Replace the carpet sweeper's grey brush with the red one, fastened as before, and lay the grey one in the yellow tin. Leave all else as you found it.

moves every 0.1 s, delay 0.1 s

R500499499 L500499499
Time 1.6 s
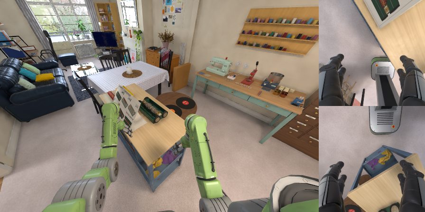C541 R546656328500600500401500490126t518426647i518574647m482574647r482426647e553621257 L435667363500600500600500510126t518574647i518426647m482426647r482574647e447630292

R500497499 L500496499
R500490499e500491501 L500489498e500490501
R500483499e500484501 L500482498e500482500
R500479499e500480501 L500479498e500478500
R501485498e500485501 L501484498e500484500
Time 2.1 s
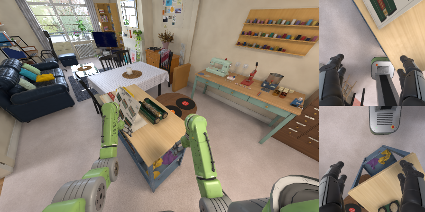C541 R546656328500600500401500490126t518426647i518574647m482574647r482426647e553622257 L435667363500600500600500510126t518574647i518426647m482426647r482574647e447631292

hold
hold
hold
hold
hold
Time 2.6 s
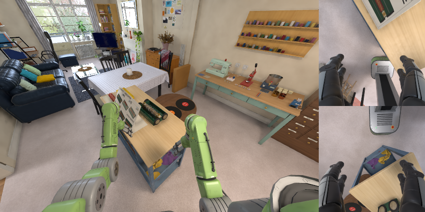C541 R546656328500600500401500490126t518426647i518574647m482574647r482426647e553621256 L435667363500600500600500510126t518574647i518426647m482426647r482574647e447630292

R500500505500505500500t500503500i500497500m500497500r500503500 L502492499t500497500i500504500m500504500r500496500
R501500512500509500500t500504501i500494502m500494502r500506502 L503486500500501500500t500495501i500507502m500507502r500493502
R503502520500513500500t500501500i500499500m500499500r500501500 L505479502t500499500i500501500m500501500r500499500
R505504528501519500500t500504499i500496499m500496499r500504499e499500527 L508473502500502500500t500496500i500504500m500504500r500496500
R505505534501524500500t500510499i500491499m500491499r500509499e499498532 L512465504500502500500t500491499i500507499m500507499r500493499
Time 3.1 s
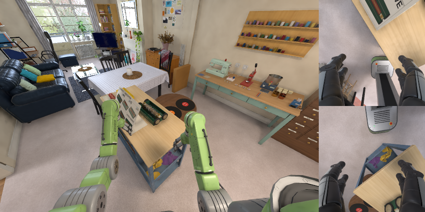C541 R547657336500600499400500508124t518430647i518569647m482569647r482431647e553622265 L437660364500600500600500508123t518570647i518431647m482431647r482569647e447625293

R505505537501526500500t500511499i500490499m500490499r500510499e499498535 L513462505500502500500t500489499i500510499m500510499r500490499
R505506538501526500500t500509500i500489500m500489500r500511500e500499535 L514463505500502500500t500491499i500510499m500510499r500490499
R505505538501526500500t500507500i500489500m500489500r500511500e500497535 L515465506501502500500t500493500i500511500m500511500r500489500
R505505537502526500500t500505500i500488500m500488500r500512500e501499534 L516467506501502500500t500495500i500512500m500512500r500488500
R506505536502525500500t500505500i500489500m500489500r500511500 L516470506500502500500t500495500i500512500m500512500r500488500e507466507
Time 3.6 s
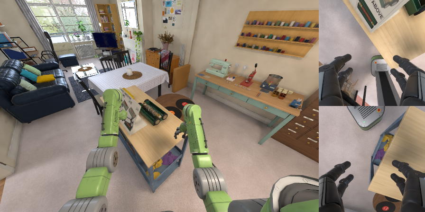C541 R549661356500600499414501552091t518445646i518552647m482552647r482449647e552620282 L444643368499600501600501504091t518555646i518448647m482448647r482552647e451608296

R505505536502525500500t500507500i500488500m500488500r500512500 L516471505500502500500t500493500i500512500m500512500r500488500e507466508
R505505536501525500500t500508500i500488500m500488500r500512500 L517473505500502500500t500492500i500512500m500512500r500488500e507468507
R504504535501524500500t500509500i500488500m500488500r500512500 L518476505500502500500t500492500i500512500m500512500r500488500e508470506
R504503533502523500500t500509500i500488500m500488500r500512500e501497520 L518476506500502499500t500491500i500512500m500512500r500488500e508472508
R503503528502520500500t500509500i500488500m500488500r500512500 L517479505500502499500t500491500i500512500m500512500r500488500
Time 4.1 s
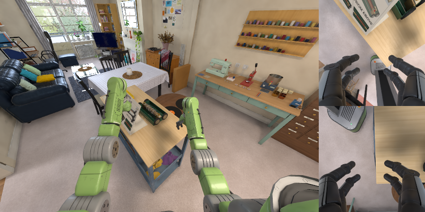C541 R551663374500600499444501583061t518457646i518534647m482534647r482466647e553617299 L453629371500600500600500501062t518544646i518466647m482466647r482534647e454591298

R502502519501515500500t500510500i500488500m500488500r500512500 L513483503t500489500i500512500m500512500r500488500
R502500511501509500500t500512500i500494500m500494500r500506500 L509489500500501500500t500488500i500505500m500505500r500495500e504487504
R501500504502504500500t500512500i500494500m500494500r500506500 Lt500488500i500505500m500505500r500495500
Rt500512500 Lt500488500i500504500m500504500r500496500
Rt500506498i500487496m500487496r500513496 L499500498t500494499i500513497m500513497r500487497
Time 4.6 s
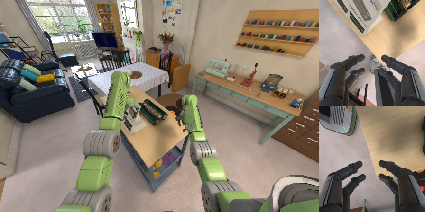C541 R552665380500600500457500590031t518475646i518522647m482522647r482478647e553616304 L457625372500600500600500499032t518525646i518477647m482477647r482523647e456587299

Rt500501500i500499500m500499500r500501500 Lt500499500i500501500m500501500r500499500
R499499499500500500500t500501500i500498500m500498500r500501500 Lt500499500i500501500m500501500r500499500
Rt500512497i500486495m500486495r500514495 Lt500486496i500515494m500515494r500485494
R500499498t500502501i500503501m500503501r500497501 Lt500500501i500498501m500498501r500502501
L500499497t500502502
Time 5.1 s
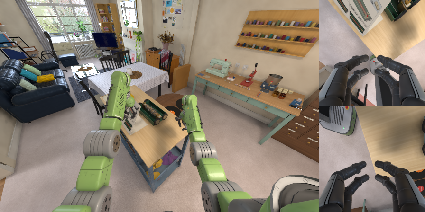C541 R552665380500600500457500590011t518484645i518511644m482511644r482489644e553616304 L457625372500600500600500499010t518516645i518489643m482489643r482511643e456587299

Rt500495502 Lt500505502i500490503m500490503r500510503
L499499497
Ri500502500m500502500
hold
hold
B501504499
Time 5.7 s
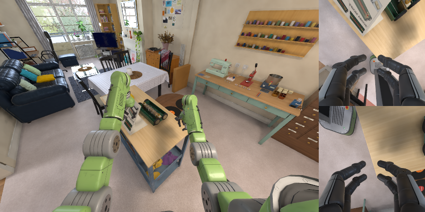C541 R552665380500600500457500590026t518479647i518521647m482521647r482479647e553616304 L457625372500600500600500499025t518521647i518479647m482479647r482521647e456587299

B504512496
L499499498 B507523493
B510534490
B513543487
B516551484
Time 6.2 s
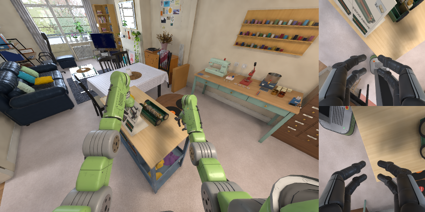C541 R550665381500600500457500590026t518479647i518521647m482521647r482479647e551616305 L456625372499600500600501499025t518521647i518479647m482479647r482521647e454587299

B518557483
B520562481
B521564480
B521565480
B520564481
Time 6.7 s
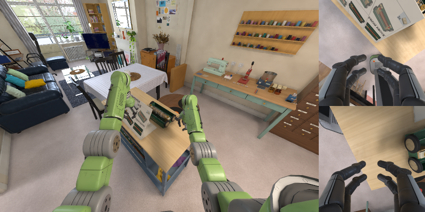C541 R552665380500600500457500590026t518479647i518521647m482521647r482479647e553616304 L457625372500600500600500499025t518521647i518479647m482479647r482521647e456587299

B519561481
B518556483
B516550485
B513542487
B509532490
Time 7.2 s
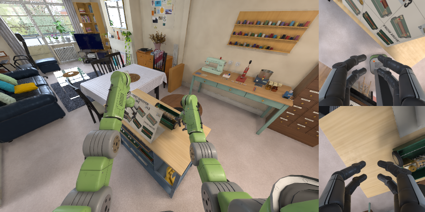C541 R553664380500600500457500590026t518479647i518521647m482521647r482479647e557616303 L458625372500600500600500499025t518521647i518479647m482479647r482521647e460587298

B506521493
B503511496
B503505496
B505507493
B510514485
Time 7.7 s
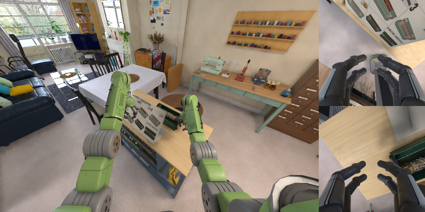C541 R551664381500600500457500590026t518479647i518521647m482521647r482479647e552616305 L457624372500600501600500499025t518521647i518479647m482479647r482521647e455587299

B515522477
B521529470
B525535463
B530541457
B533546451
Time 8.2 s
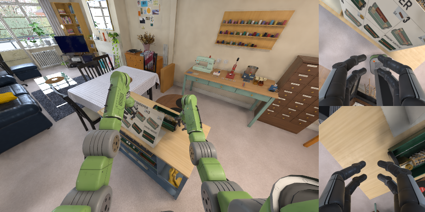C541 R552664381500600500457500590026t518479647i518521647m482521647r482479647e555616304 L457625373500600500600500499025t518521647i518479647m482479647r482521647e458587297

B537549446
B540552442
B542556439
B544559436
B545560434
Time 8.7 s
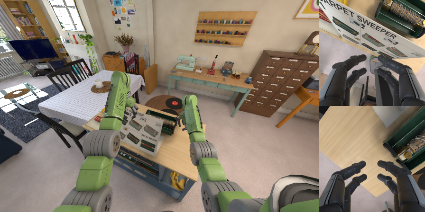C541 R552665381500600500457500590026t518479647i518521647m482521647r482479647e553616305 L457625372500600500600500499025t518521647i518479647m482479647r482521647e456587299

B546560434
B546560435
B545559436
B543556438
B540553441
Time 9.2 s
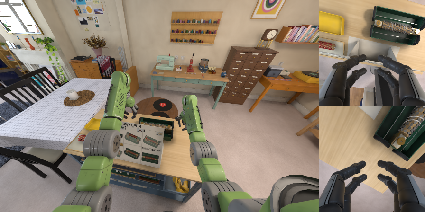C541 R552665380500600500457500590026t518479647i518521647m482521647r482479647e555616303 L457625372500600500600500499025t518521647i518479647m482479647r482521647e459587296

B538550446
B534547450
B531542455
B526536461
B522530468
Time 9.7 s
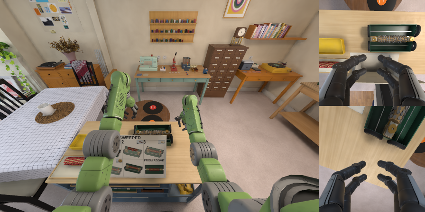C541 R553664380500600500457500590026t518479647i518521647m482521647r482479647e555616303 L458625372500600500600500499025t518521647i518479647m482479647r482521647e458586297

B516523475
B511517482
B506509490
hold
hold
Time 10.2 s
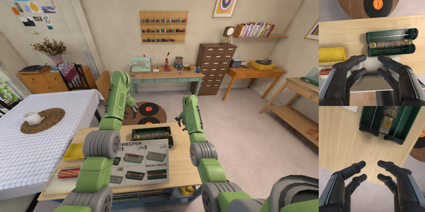C541 R552664380500600500457500590026t518479647i518521647m482521647r482479647e554616303 L457625372500600500600500499025t518521647i518479647m482479647r482521647e457586298

hold
hold
hold
hold
hold
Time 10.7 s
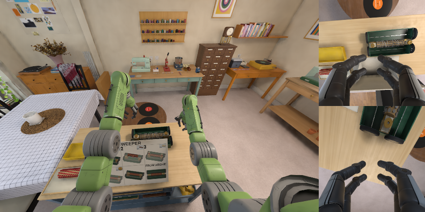C541 R552665380500600500457500590026t518479647i518521647m482521647r482479647e553616304 L457625372500600500600500499025t518521647i518479647m482479647r482521647e456587299

hold
hold
hold
R495500498500502500500 L500506498500502500500
R488502498500503500500 L500516498500504500500e500507499
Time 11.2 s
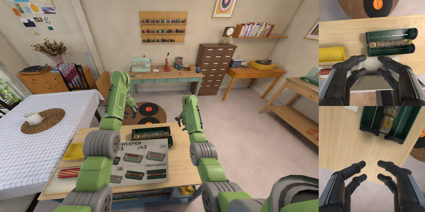C541 R551665380500600500458500591026t518479647i518521647m482521647r482479647e553616304 L457626372500600500600500497025t518521647i518479647m482479647r482521647e456587299

R480504498500506500500 L499530499500506500500e500511496
R473506497500508500500 L500540499500508500500
R468507496500509500500 L500549499500510500500
R465507497500509500500 L501552498501511500500
R465508497500510500500 L502555497501512500500
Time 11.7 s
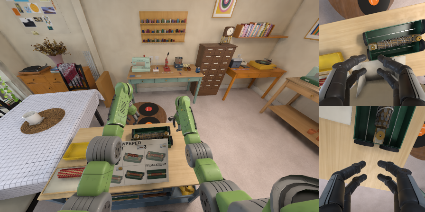C541 R536668379500600499472501596026t518479647i518521647m482521647r482479647e547618304 L458649372500600500598500481025t518521647i518479647m482479647r482521647e457598296

R466509497501510500500 L502553497501512500500
R471509497501509500500 L502550498501511500500
R475510497500507500500 L502545498501509500500
R479509497500506501500 L502537498501508500500
R482508497500506501500 L501528499501506500500
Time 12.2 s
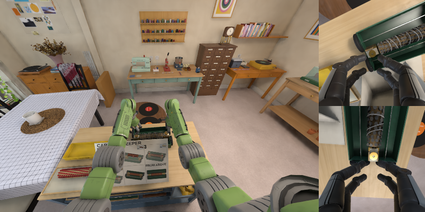C541 R523674378500600499486501599026t518479647i518521647m482521647r482479647e541620304 L458672372500600500594500465025t518521647i518479647m482479647r482521647e457610295

R486506497501505500500 L501518499501504500500
R490503498501503500500 L500510498501503500500
R495502497 L500504498
hold
hold
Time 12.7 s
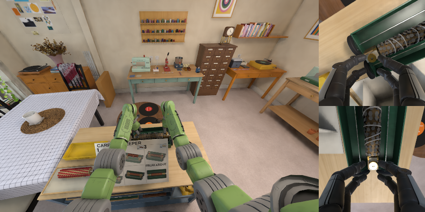C541 R519675378500600500489500599026t518479647i518521647m482521647r482479647e539621303 L458676372500600501592501462025t518521647i518479647m482479647r482521647e457613294

hold
hold
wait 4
R501499498 Le500495503
Le500488504
Le500483504
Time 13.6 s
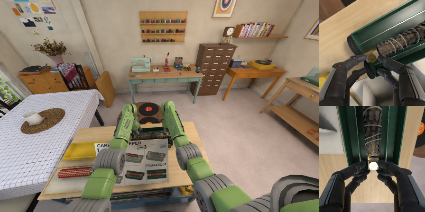C541 R519676378500600500489500599026t518479647i518521647m482521647r482479647e539621303 L458677372500600501592501462025t518521647i518479647m482479647r482521647e457612294

R500499498 Le500482504
Le500481504
Le500483505
hold
hold
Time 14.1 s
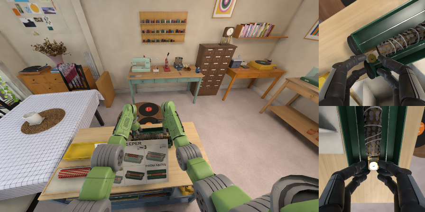C541 R519676378500600500489500599026t518479647i518521647m482521647r482479647e539621303 L458677372500600501592501462025t518521647i518479647m482479647r482521647e457604295

hold
R501501499500504500500t500501500i500499500m500499500r500501500 L500500498500505500500t500499500i500501500m500501500r500499500e500502503
R501503500500508500500t500503500i500497500m500497500r500503500e500500503 L500501499500510500500t500498500i500502500m500502500r500498500e500507503
R501505500500513500500t500503499i500495499m500495499r500505499e500498503 L500503499500517500500t500496499i500506499m500506499r500494499e500511504
R500506500500515500500t500507497i500489496m500489496r500511496e500496502 L501503500500521499500t500498500i500502500m500502500r500498500e500511504
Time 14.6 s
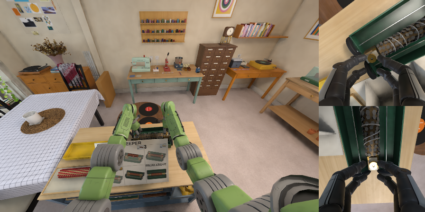C541 R519676378500600500499500600021t518481646i518519647m482519647r482482647e539620304 L458677372500600501587501450021t518519646i518482646m482482646r482518646e457605295

R501507499500515500500t500501500i500499500m500499500r500502500 L501504499500522499500t500497499i500504499m500504499r500496499
R500506499500513500500t500504499i500495498m500495498r500505498 L501504499500520500500t500493498i500510497m500510497r500490497
R501507500500508500500t500498502i500502502m500502502r500497502 L501506499500514500500t500501500i500501500m500501500r500499500
R501509499t500499501i500500501m500500501r500500501 L501508499500508500500t500497500i500505499m500505499r500495499
R501510499t500504499i500494498m500494498r500507498 L500510499t500501502i500498502m500498502r500502502
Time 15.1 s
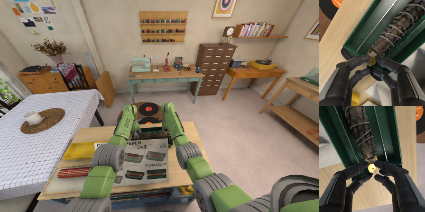C541 R519681379500600499517501598015t518483646i518515646m482515646r482486646e539621304 L459680373501600500569500427011t518515646i518488645m482488645r482512645e457607296

R500508498t500504501i500497501m500497501r500503501 L500510499t500498501i500502501m500502501r500498501
R501504498t500504501i500498501m500498501r500503501 L500507498t500497500i500502501m500502501r500498501
Rt500503501i500499502m500499502r500502502 Lt500496500i500504500m500504500r500496500
Rt500505500i500496500m500496500r500504500 Lt500496500i500504500m500504500r500496500
R500500499t500505500i500495500m500495500r500505500 Li500499500m500504500r500496500
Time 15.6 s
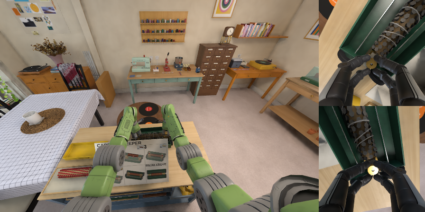C541 R519683379500600500517500599003t518491647i518510647m482509647r482492647e539621304 L459683373501600500568500427004t518509646i518490647m482492646r482508646e457608296

Rt500505500i500494500m500495500r500504500 Lt500496500m500504500r500496500
Rt500504500i500494500m500496500 Lt500496500m500504500r500496500
R501499498500495500500t500505497i500492496m500493496r500508496 L500499499500495500500t500496500
R501500498500475500500t500510494i500484491m500484491r500516491 L500499499500475500500t500496498i500508497m500508497r500493497
R500500498500455500500t500517491i500475486m500475487r500525486 L500499499500455500500t500493496i500513495m500512494r500488494
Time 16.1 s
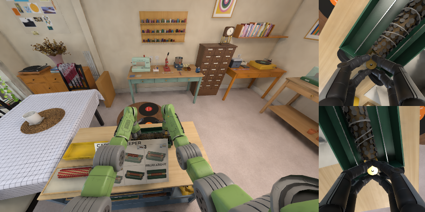C541 R519683379500600499495501600000t518496645i518506646m482506646r482495646e539621304 L459683373501600500583500444000t519506646i518491645m482494647r482506647e457609296

R500499498500444500500m500476487 L500499498500444500500t500492496i500513495m500514493r500487493
R501499498500441501500m500477488 L500499498500442500500t500491496i500512495m500515493r500485493
R501499498500441501500t500513493 L500498497500441501500t500490495i500514494m500517491r500483492
R500499498500441500500 L500498497500441501500t500489495i500516493m500519490r500481491
R500499498500442500500 L500499497500441500500t500487493i500518491m500521488r500479489
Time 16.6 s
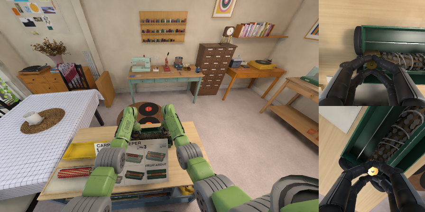C541 R520683378500600500412500547000t519497645i518507647m482505646r482495646e539620303 L459683372500600500591500542000t519505646i518495645m482494646r482505646e457613295

R499499498500442500500 L500499497500442500500t500486492i500519489m500523487r500477487
R499499497500442500500 L500499497500442500500
R499499497500441500500 L500499497500442500500
R500499497500441500500 L500499497500441500500
R500499496500441500500 L500499497499441500500i500518490
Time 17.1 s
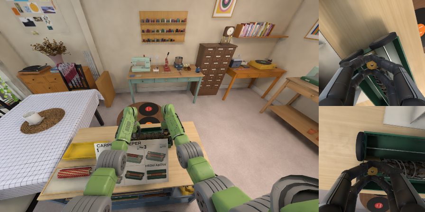C541 R520683379500600500409500458000t519497646i518507647m482502645r482496647e539617303 L459683372500600500521500598000t519505646i518495645m482495646r482505646e457617294

R500499496500442500500 L500499498500442500500m500523487
R501499497500442500500m500481489 L500499498500442500500
R501499497500441500500 L500499498500441500500
R501499497500441500500 L500499498500441500500
R501499497500442500500 L500499498500442500500
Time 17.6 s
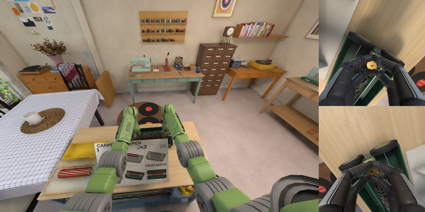C541 R520683379500600500500500400000t519498645i518505646m482502645r482494648e539615304 L459683373500600500420501561000t519505646i518495645m482494646r482505646e457620295

R501500498500442500500 L500499498499442500500
R501499498500442500500 L500499498499441500500
R501499498500441500500 L500499498500441500500
R501499498500441500500 L500499498500442500500
R500499497500441500500 L500499498500442500500
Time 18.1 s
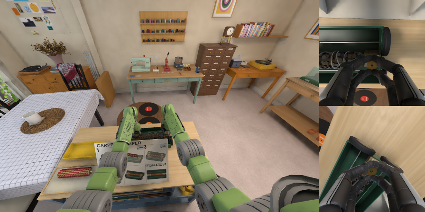C541 R520683379500600500580500440000t519498645i518505646m482502645r482493648e539611304 L459683373501600500404501473000t519505646i518495645m482494646r482505646e457622295

R500499498500442501500 L500499498499441500500
R500500498500442501500 L500499497500441500500
R500499498500442500500e500498502 L500499497500442500500e500501501
R500499497501441500500i500478487r500526485 L500499498500442500500t499486493m500523488r500479488
R500498497500441500500t499506496i500486492m500489494r500518490 L500497498500442500500t500492496i500511494m500515492r500486492
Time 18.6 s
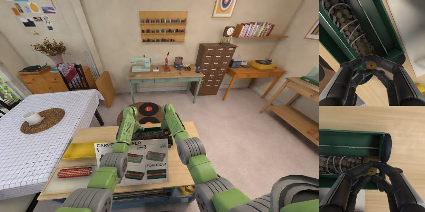C541 R520683379500600500588500547000t519498645i518506646m482502645r482493648e539609304 L459683373501600500484500401000t519505646i518495645m482494646r482504646e457623295

R501497497500447500500t499495500i500499498m500502499r500503496e500498503 L500496497500446500500t500502500i500499500m500501498r500500498e500499502
R501497497500467500500t499488502i500508500m500511501r500494498 L500496497500466500500t500508501i500492502m500492500r500509500e500496501
R501497497500487500500t499488502i500509501m500511502r500493499 Lt500508501i500492502r500509501e500495502
Rt500489502i500509501 L500497498i500492502
Rt500495501i500506501
